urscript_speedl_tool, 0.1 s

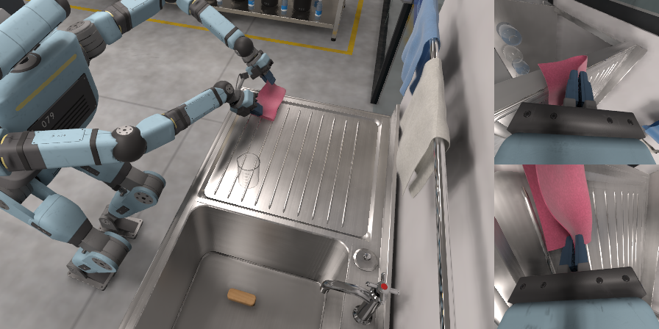R 47 902 1029, 73 65 19, 68 -69 -25, 2. L 101 896 1202, 64 71 -28, 70 -69 -17, 2. Camera 1831, 0 76 65, 100 0 0

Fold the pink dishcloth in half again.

speedl(in_tool([0.000, 0.000, 0.000, 0.00, 0.00, 0.00]), a=5) # right
rq_move(209) # right
speedl(in_tool([0.000, 0.000, 0.000, 0.00, 0.00, 0.00]), a=5) # left
rq_move(209) # left
